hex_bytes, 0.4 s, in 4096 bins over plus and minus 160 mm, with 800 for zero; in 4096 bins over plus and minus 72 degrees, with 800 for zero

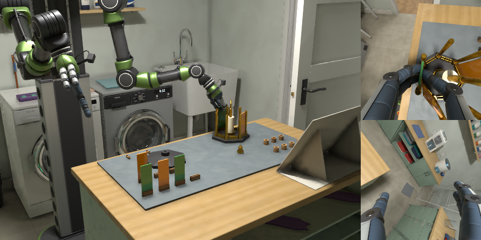R -276 279 1006, 40 59 -70, -6 -74 -67, 126, tips 0 -75 146, 12 74 147, -12 74 147. L 198 580 1867, 37 86 35, 59 8 -81, 0, tips 0 9 145, 12 -6 147, -12 -7 146. Base. Camera 1573, -1 32 95, 100 2 0

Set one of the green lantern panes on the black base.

7FC8017FF8008008000008008008008008008008008008007ED80481C800800800FFF8008748408007A28388007AE836800800800
